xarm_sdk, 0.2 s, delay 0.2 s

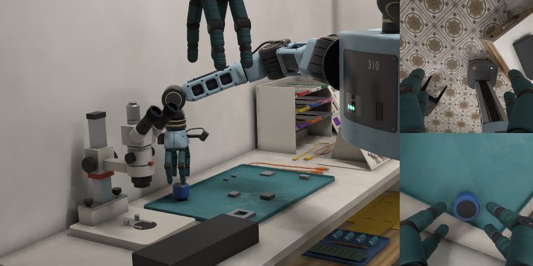R 353 -619 76, 0 0 -100, 40 91 0, 54, tips 19 -35 131, 19 35 131, -19 35 131, -19 -35 131. L 495 237 484, 0 0 -100, 0 -100 0, 112, tips 19 66 131, 19 -66 131, -19 -66 131, -19 66 131. Base. Camera 773 1108 567, -27 -94 -20, -96 28 -5
right.set_servo_cartesian([352.8, -618.6, 76.4, 179.8, -0.1, 156.2])
right.set_gripper_position(411)
right.move_thumb(18.9, -35.0, 130.8)
right.move_index(18.6, 35.1, 131.3)
right.move_middle(-18.6, 35.0, 130.8)
right.move_ring(-18.6, -35.1, 130.8)
left.set_servo_cartesian([494.6, 236.8, 484.4, -179.9, 0.1, 0.0])
left.set_gripper_position(850)
left.move_thumb(18.6, 66.1, 131.0)
left.move_index(18.6, -66.1, 131.0)
left.move_middle(-18.6, -66.1, 131.0)
left.move_ring(-18.6, 66.1, 131.0)
base.move(0.0, 0.0, 0.0)

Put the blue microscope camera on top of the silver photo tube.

right.set_servo_cartesian([348.2, -617.4, 40.6, 180.0, 0.2, 156.2])
right.set_gripper_position(413)
right.move_thumb(18.9, -35.2, 130.8)
right.move_index(18.6, 35.6, 130.9)
right.move_middle(-18.6, 35.3, 130.8)
right.move_ring(-18.6, -35.4, 130.8)
left.set_servo_cartesian([494.5, 236.8, 484.5, -179.9, 0.1, 0.0])
base.move(-0.1, 0.0, 0.0)
